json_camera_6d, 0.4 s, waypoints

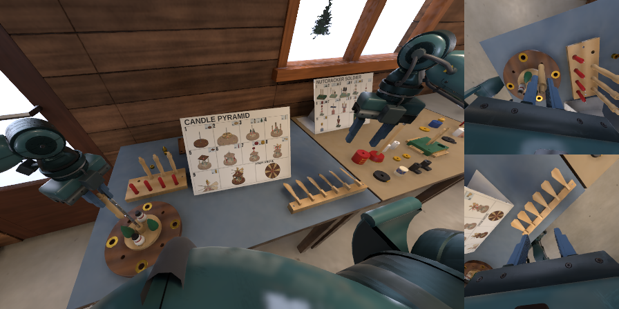R 363 -42 432, 0 73 68, 95 20 -22, 50. L -352 122 423, 0 73 69, 21 -67 71, 17. Base. Head -17 43. Camera 547, 0 -73 -69
{"right": {"position": [0.363, -0.042, 0.432], "rotation": [0.298, -0.651, 0.699, 0.955, 0.201, -0.220], "gripper": 0.050}, "left": {"position": [-0.352, 0.122, 0.423], "rotation": [-0.977, -0.146, 0.154, 0.212, -0.673, 0.709], "gripper": 0.017}, "base": [0.000, 0.000, 0.000], "head": [-0.299, 0.758]}

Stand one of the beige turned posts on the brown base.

{"right": {"position": [0.362, -0.042, 0.432], "rotation": [0.298, -0.651, 0.699, 0.955, 0.200, -0.220], "gripper": 0.050}, "left": {"position": [-0.346, 0.135, 0.432], "rotation": [-0.975, -0.147, 0.165, 0.221, -0.672, 0.707], "gripper": 0.010}, "base": [0.000, 0.000, 0.000], "head": [-0.302, 0.758]}
